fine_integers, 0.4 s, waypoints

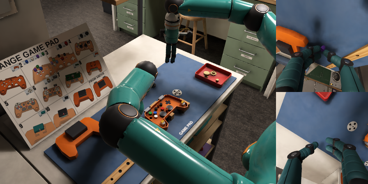R 629 -285 102, 0 0 -100, -61 79 0, 19, tips 0 -19 146, 12 18 147, -12 17 147. L 553 134 43, 9 52 -85, -94 -25 -25, 5, tips 0 12 146, 12 -12 147, -12 -9 146. Base. Camera 147 525 720, 47 -58 -66, -78 -63 0
62896,-28514,10207,10206,-29707,-7,1914,0,-1867,14599,1152,1777,14718,-1151,1737,14659,55253,13442,4289,-21261,15287,3293,504,0,1171,14574,1151,-1182,14696,-1152,-903,14554,0,0,0

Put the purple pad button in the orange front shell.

62878,-28519,10208,10205,-29707,-8,1966,0,-1871,14593,1152,1787,14713,-1152,1748,14654,53721,8825,7888,-21253,15287,3258,0,0,898,14495,1151,-704,14499,-1152,-917,14551,-4,-7,-4
